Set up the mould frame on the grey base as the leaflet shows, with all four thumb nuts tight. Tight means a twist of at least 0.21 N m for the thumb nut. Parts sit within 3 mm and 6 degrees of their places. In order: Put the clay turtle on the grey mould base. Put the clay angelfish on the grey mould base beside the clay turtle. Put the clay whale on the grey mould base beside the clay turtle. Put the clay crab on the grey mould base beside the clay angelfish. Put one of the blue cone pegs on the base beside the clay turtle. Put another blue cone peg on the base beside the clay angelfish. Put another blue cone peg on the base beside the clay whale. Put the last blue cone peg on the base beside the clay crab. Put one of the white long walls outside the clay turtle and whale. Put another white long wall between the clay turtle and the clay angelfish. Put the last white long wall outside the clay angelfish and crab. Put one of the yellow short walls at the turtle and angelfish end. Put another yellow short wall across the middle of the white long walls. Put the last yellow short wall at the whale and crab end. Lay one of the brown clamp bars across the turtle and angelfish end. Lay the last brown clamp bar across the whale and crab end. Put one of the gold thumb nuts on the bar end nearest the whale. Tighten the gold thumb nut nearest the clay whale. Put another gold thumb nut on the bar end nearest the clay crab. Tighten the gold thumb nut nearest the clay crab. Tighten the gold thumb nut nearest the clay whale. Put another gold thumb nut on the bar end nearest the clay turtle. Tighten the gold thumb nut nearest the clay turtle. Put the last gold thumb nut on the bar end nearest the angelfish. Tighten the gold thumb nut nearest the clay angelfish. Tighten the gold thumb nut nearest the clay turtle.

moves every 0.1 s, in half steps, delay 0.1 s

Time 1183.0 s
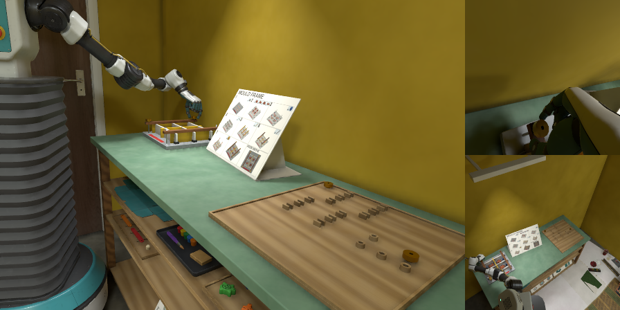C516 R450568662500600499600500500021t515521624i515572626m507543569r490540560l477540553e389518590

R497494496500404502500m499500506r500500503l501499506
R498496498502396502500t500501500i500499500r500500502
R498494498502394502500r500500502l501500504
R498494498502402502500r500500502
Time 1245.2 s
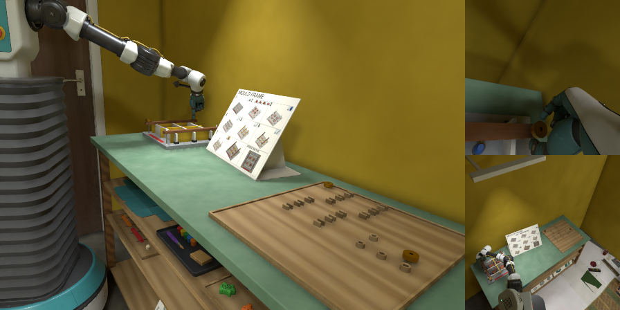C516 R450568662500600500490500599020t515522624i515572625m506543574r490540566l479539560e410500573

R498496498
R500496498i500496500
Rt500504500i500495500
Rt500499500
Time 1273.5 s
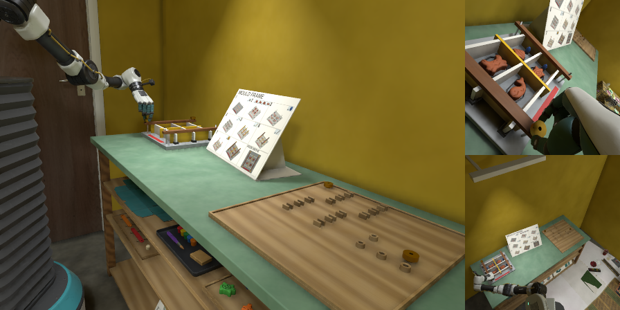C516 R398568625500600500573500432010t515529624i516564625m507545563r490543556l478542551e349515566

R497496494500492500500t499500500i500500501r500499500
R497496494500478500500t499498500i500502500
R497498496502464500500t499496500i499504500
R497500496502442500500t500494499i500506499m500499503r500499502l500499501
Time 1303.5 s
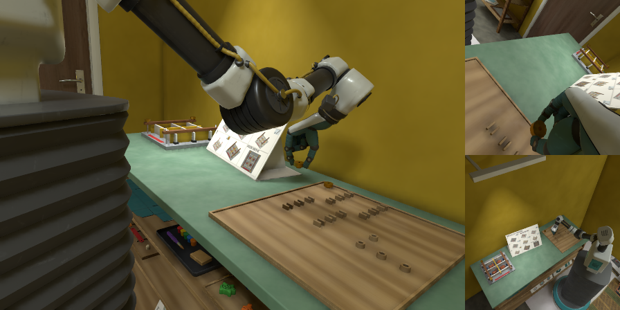C516 R542562456499600500417499555012t515528624i516564625m507545562r490542556l478542551e508518391

B534538570
B536541576
B538544581
R496500501 B540546583
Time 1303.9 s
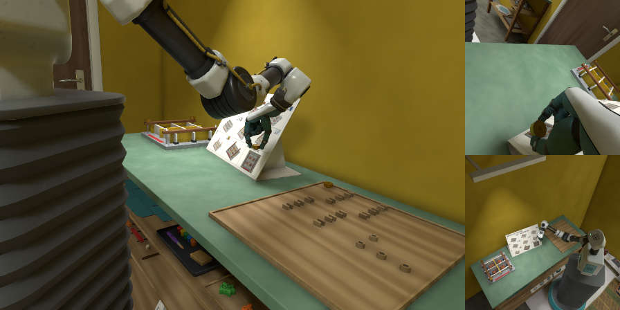C516 R512562502499600500407499536012t515528624i516564625m507545562r490542556l478542551e493518431

B540547584
B539546583
B537543579
B536540575
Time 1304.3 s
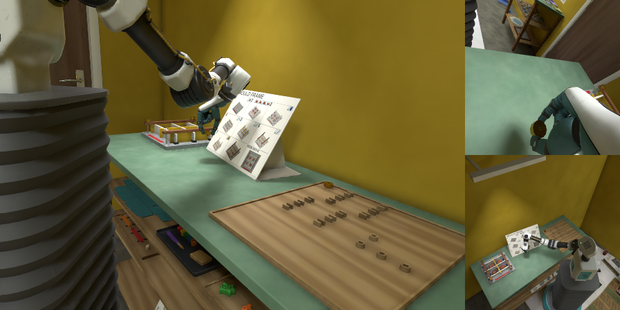C516 R468562544500600500401500513012t515528624i516564625m507545562r490542556l478542551e466518471

B533536567
B529532559
B525527551
B520521541
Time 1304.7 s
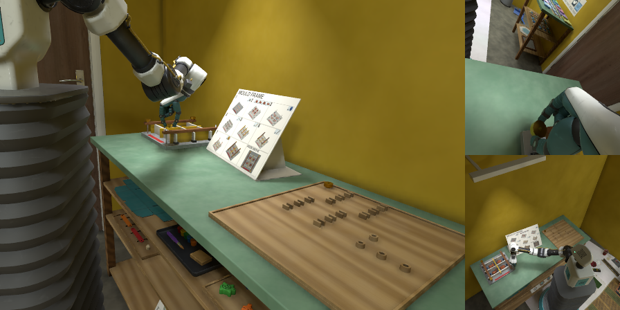C516 R429562568500600499400500496012t515528624i516564625m507545562r490542556l478542551e441518495

B514515529
B508509517
hold
hold
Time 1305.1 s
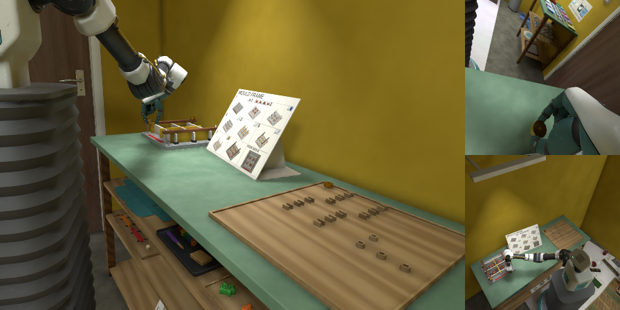C516 R416562574500600500400500490012t515528624i516564625m507545562r490542556l478542551e431518502

hold
Rt503519494r500501500
hold
hold
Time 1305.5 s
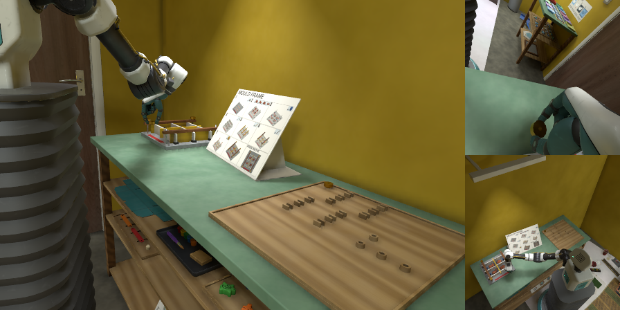C516 R416562574500600500400500490011t516528624i516564625m507545562r490543556l478542551e431518502

hold
R516500501
R533500505500502500500
R554500509
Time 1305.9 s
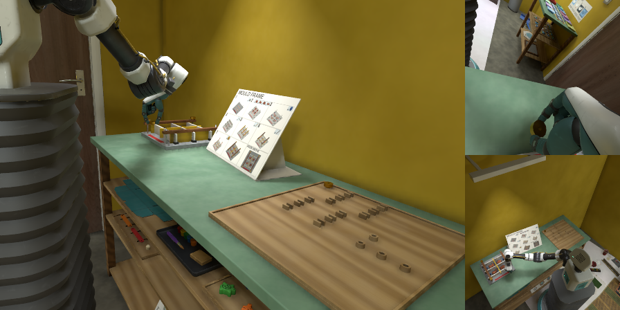C516 R421562575499600500400499491011t517528624i516564625m507545562r490543556l478542551e433516503

R560502510500504500500
R554500509
R539500506502502498500
R519500503
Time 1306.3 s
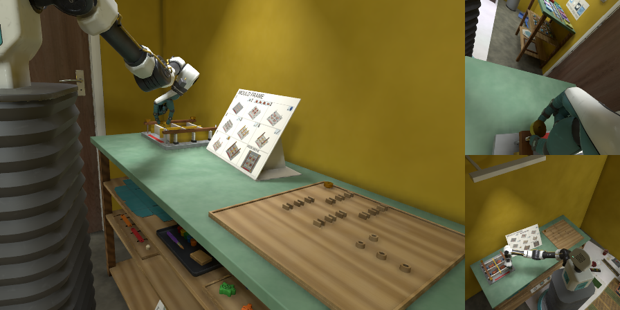C516 R431562577500600500400500493011t517528624i516564625m507545562r490543556l478542551e436511506

hold
hold
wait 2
R499510496
R499520496
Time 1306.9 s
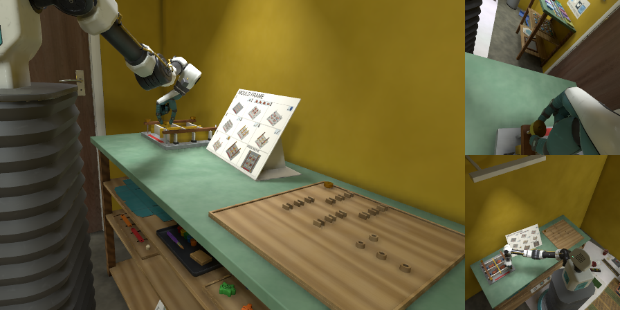C516 R431562577500600500400500493011t517528624i516564625m507545562r490543556l478542551e436511506

R499524496
R498520498
R498516498500500500500
R500514498
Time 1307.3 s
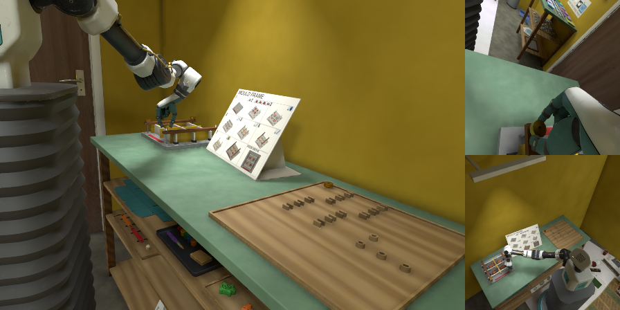C516 R431566577500600500400500493011t517528624i516564625m507545562r490543556l478542551e435511507

R500508498t500519494
hold
hold
R500502498500520500500t502527490i504473488
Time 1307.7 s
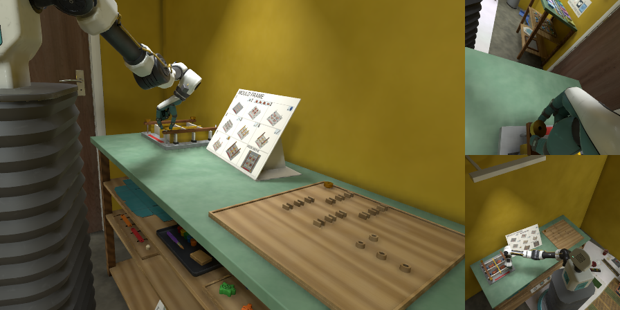C516 R431567577500600500400500493011t516528624i516564625m507545562r490543556l478542551e434510507

R500502500500542500500t502529489i504471487
R500502498500566500500t503530489i504470487
R500502498500584500500
R499502496502596500500
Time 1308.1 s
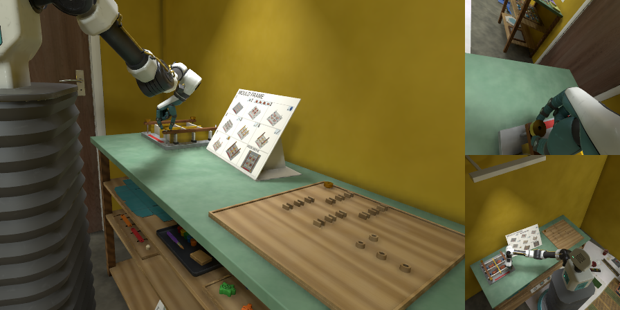C516 R431567577500600499403500524011t514528624i517564625m507545562r490543556l478542551e443520495

R500502498502600500500
R500502498502600500500
R498502498500600502500
R498502498500600500500
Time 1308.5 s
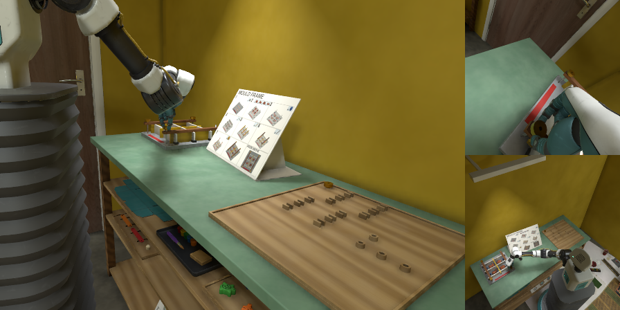C516 R431567577500600499446500584011t515528624i515564625m507545562r490543556l478542551e447529479

R498502498500604500500
R498502498502610498500
R498502498502616498500
R498502498500618498500
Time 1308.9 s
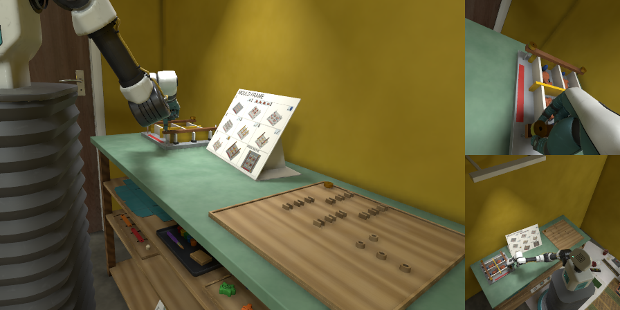C516 R431567577499600500507500600011t515529624i515564625m507545562r490543556l478542551e433537475

R498504498500622498500
R498504498500620498500
R498502498500620498500
R496504499498622498500
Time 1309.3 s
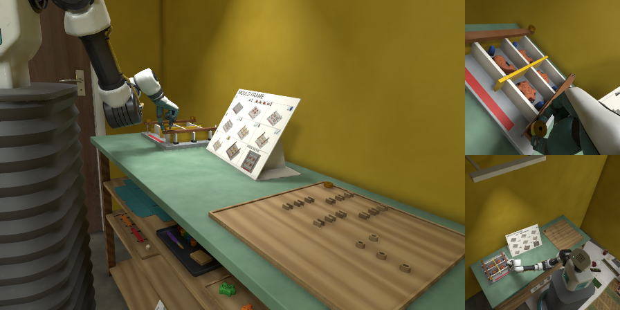C516 R431567577499600501577500563011t515528624i515564625m507545562r490543556l478542551e414537484

R496504501498620498500
R496502501498618498500
R496502499500606498500
R496502499500590498500
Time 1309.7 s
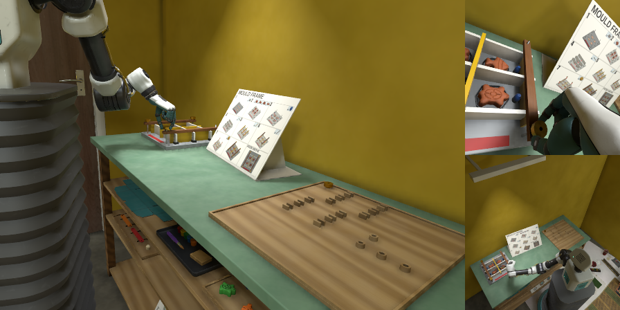C516 R431567577500600501598500479011t514529624i515564625m507545562r490543556l478542551e405523501

R496502499500574500500
R498502498498566502500
R498502498498544502500
Rt506530488
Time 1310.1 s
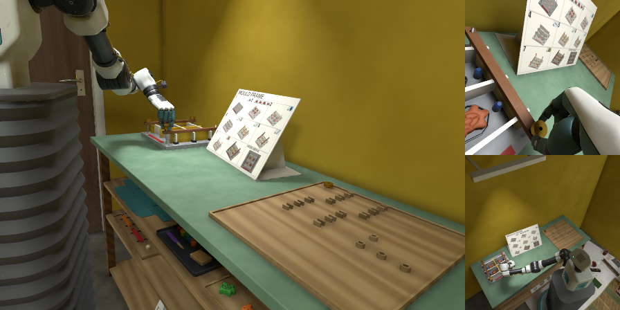C516 R431567577500600500581500442011t514529624i515564625m507545562r490543556l478542551e403508513

hold
R496502499500500500500
hold
R496504501500498500500t502516495i502484495
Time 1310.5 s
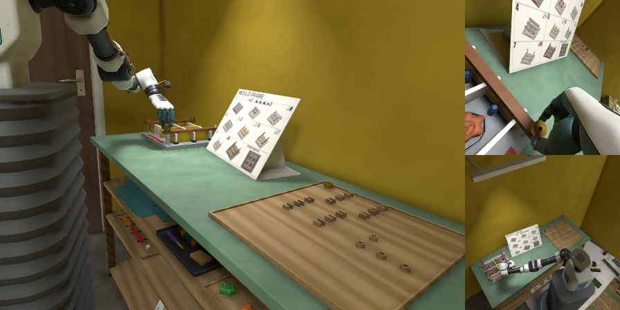C516 R431567577500600500579500439010t515529624i515564625m507545562r490543556l478542551e403508514

R498502500500494500500t499500500i500499500
R498502500500484500500t499497500i500502500
R498504498500472500500t500495500i500503500
R498502498500452500500t500494500i500505500m500500502r500499502l500499501
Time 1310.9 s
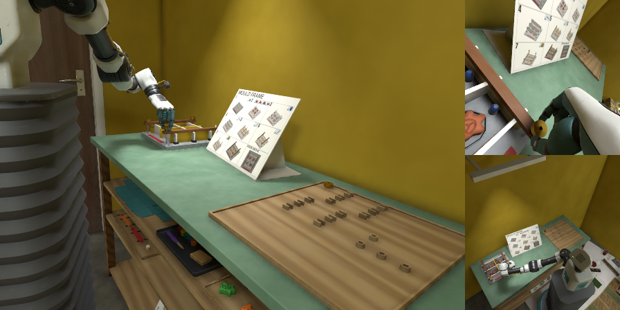C516 R431568577500600500583500444014t514527624i515567626m507545562r490543556l478542551e403512511

R498500498502430500500i500505499m500499506r500500504l501497503
R498500498502414500500t500498500i500503499r500499504l501498505
R499502496500402500500i500501500m499500506r500497504
R500502498500390500500i500499500m499500506r500498504l500500502
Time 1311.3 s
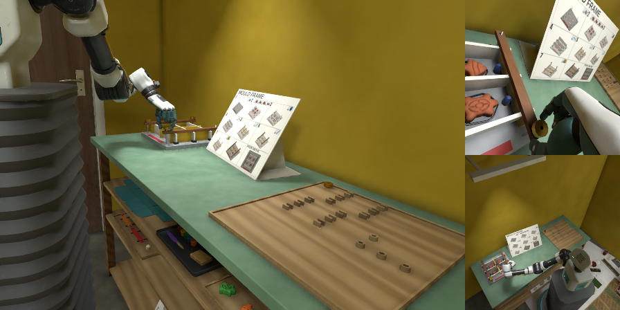C516 R431568577500600500599500490021t514522624i515572625m507544568r490542560l479539555e406528497

R500500498500384500500r500499505l500500502
R500498498502382500500i500499500m500499503r500501503
R498500498502382500500m500500502r500500502l501500502
R500500498502382500500r500500501
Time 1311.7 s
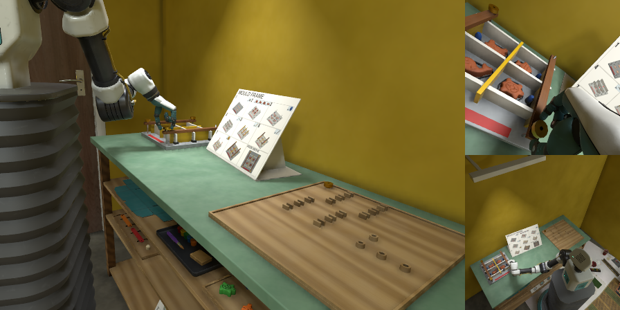C516 R431568577500600500577500564020t514522624i515572625m506543573r490540565l478539557e418538481

R498500498500382500500l500500502
R498500500500382502500
R498500500500384502500
R500500500500390502500
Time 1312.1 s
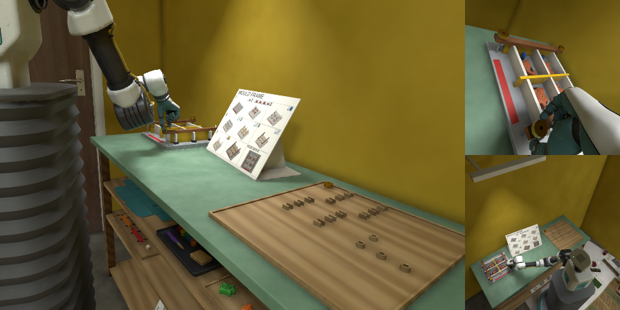C516 R431568577501600499497501600020t514522624i515572625m506544574r490540566l478539559e438536475

R500500500500392502500
R500500500499396504500
R500498500499396504500
R500498502498398502500
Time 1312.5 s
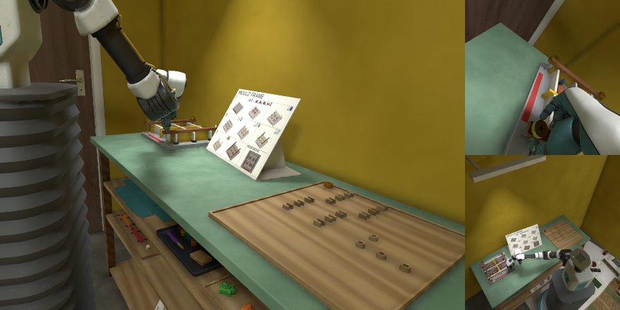C516 R431568577501600500438501578020t514522624i515572625m506544574r490540566l478539559e448526482

R500500502500400502500
R498500500500408502500
R498498500500414502500
R496498499498428500500
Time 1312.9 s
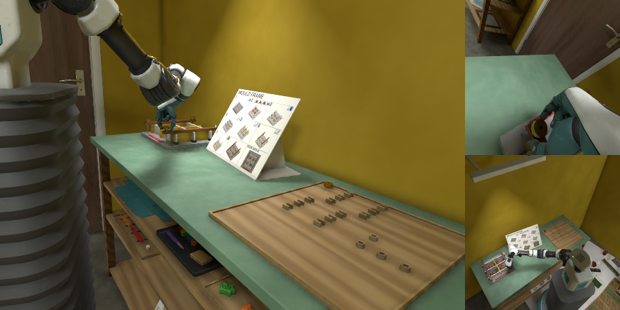C516 R431568577500600500403500523020t514522624i515572625m506544574r490540566l478539559e440517499

R496498499498454500500
hold
hold
hold
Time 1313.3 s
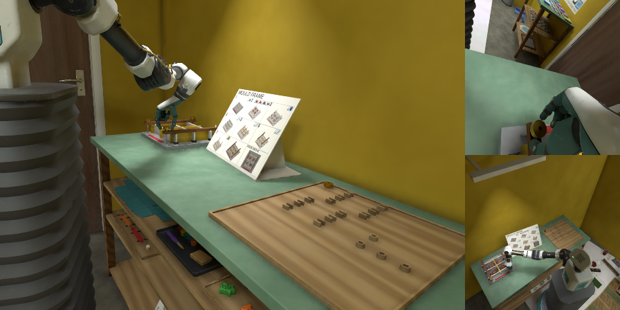C516 R431568577500600500400500496020t514522624i515572625m506544574r490540566l478539559e435511506

hold
hold
R498500498
R498500498
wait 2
Rt500504500i500495500
R500498498500502500500
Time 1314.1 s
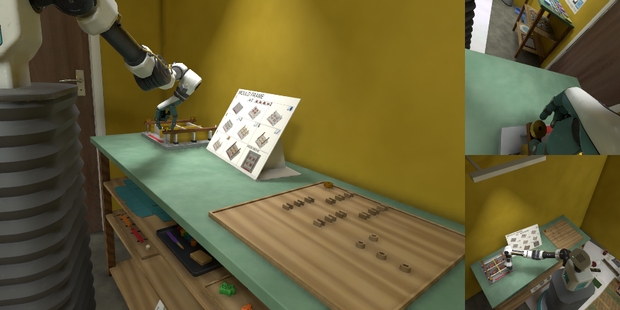C516 R431568577500600500400500497019t515523624i515571625m506544574r490540566l478539559e435511506

R499498496500504500500i500495500
R501498496500508500500t500503500i500495500
R499500496500516500500t500503500i500495500
R500500498502528500500t501504500i500499500
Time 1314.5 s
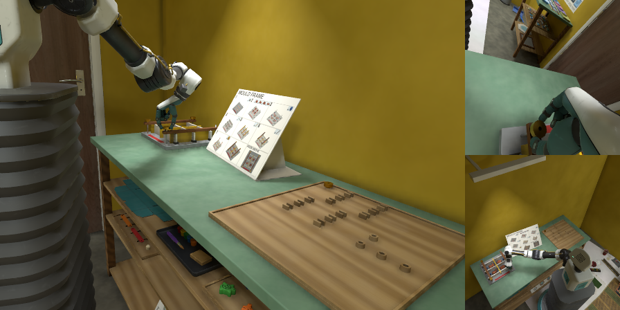C516 R431567577500600499400500501014t514526624i515566626m506544574r490540566l478539559e437513504

R500502498502554498500t501505499i501493498
R502502498500578500500t502517495i503482494m500500497r500500498l501500498
R499502496500594502500t504526490i505471488r500500497
R499500496500598502500t504528489i505470487m500500497r500500497l501501497
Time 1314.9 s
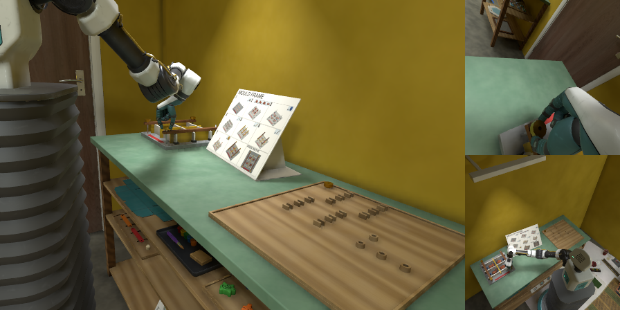C516 R431567577500600499412500548010t514529624i515565625m506544572r490540564l479539558e446522489

R498500498500598500500t504528490i506469487m500500497r500500497
R498500498500600500500m500500497r500500497l501501498
R498500498502602500500m500500497r500500497l500500498
R498502498502604498500t505529489m500500497r500500497l500500498
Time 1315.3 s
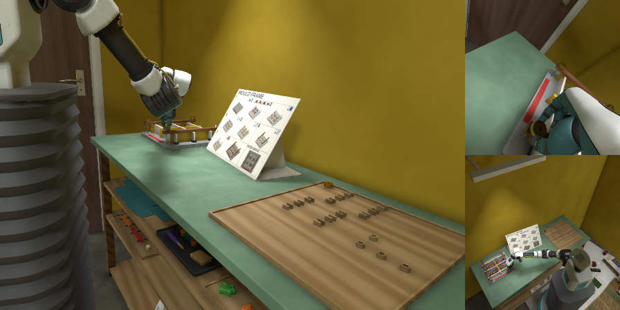C516 R431567577499600499462500592010t513529624i515564625m506544568r490540561l479540555e446531477

R498502498500610498500
R498502498500614498500m500500497r500501497l500501498
R500502498500618498500
R498502498500620498500t505528489m500500497l500501498
